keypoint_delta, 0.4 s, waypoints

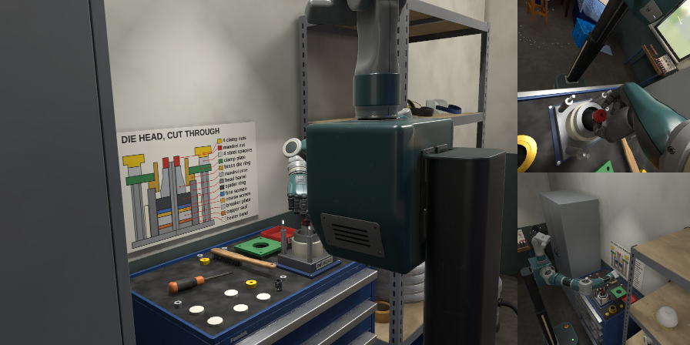R 130 350 1221, -1 100 -1, 2 -1 -100, 22, tips 15 21 124, 15 72 125, 6 44 74, -10 40 66, -21 39 59. Base. Camera 496, -1 16 99, 100 4 0

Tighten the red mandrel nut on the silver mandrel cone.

R499501499477500486530501519t500503501i500496500m500500500r500500500l500500500 B500500500
